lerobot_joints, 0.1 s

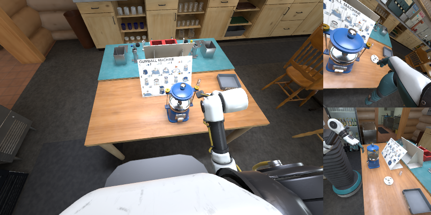R joints -1 12 136 -5 -101 26, 367 -301 314, 0 0 -100, 91 -42 0, 96, tips 15 -12 123, 24 105 124, 6 106 125, -10 40 66, -22 39 60. Torso joints 458. Base. Head -8 56. Camera 60 -11 828, 55 -7 -83, -13 -99 0
{"j1.pos": -1.2, "j2.pos": 12.0, "j3.pos": 135.9, "j4.pos": -5.0, "j5.pos": -101.4, "j6.pos": 26.3, "grip.pos": 100, "thumb_x.pos": 15.0, "thumb_y.pos": -12.3, "thumb_z.pos": 123.0, "index_x.pos": 23.7, "index_y.pos": 105.4, "index_z.pos": 124.3, "middle_x.pos": 5.9, "middle_y.pos": 106.1, "middle_z.pos": 125.3, "ring_x.pos": -10.2, "ring_y.pos": 39.9, "ring_z.pos": 65.9, "little_x.pos": -21.7, "little_y.pos": 38.9, "little_z.pos": 60.2, "t1.pos": 457.8, "forward.pos": 0.0, "left.pos": 0.0, "turn_left.pos": 0.0, "pan.pos": -7.5, "tilt.pos": 56.4}

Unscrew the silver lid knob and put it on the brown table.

{"j1.pos": -1.3, "j2.pos": 12.5, "j3.pos": 135.9, "j4.pos": -4.6, "j5.pos": -101.3, "j6.pos": 26.8, "grip.pos": 100, "thumb_x.pos": 14.9, "thumb_y.pos": -11.9, "thumb_z.pos": 123.1, "index_x.pos": 23.7, "index_y.pos": 105.4, "index_z.pos": 124.3, "middle_x.pos": 5.4, "middle_y.pos": 106.2, "middle_z.pos": 125.3, "ring_x.pos": -10.2, "ring_y.pos": 39.9, "ring_z.pos": 65.8, "little_x.pos": -21.4, "little_y.pos": 38.8, "little_z.pos": 60.4, "t1.pos": 457.8, "forward.pos": -11.8, "left.pos": 42.8, "turn_left.pos": 0.8, "pan.pos": -7.5, "tilt.pos": 56.4}
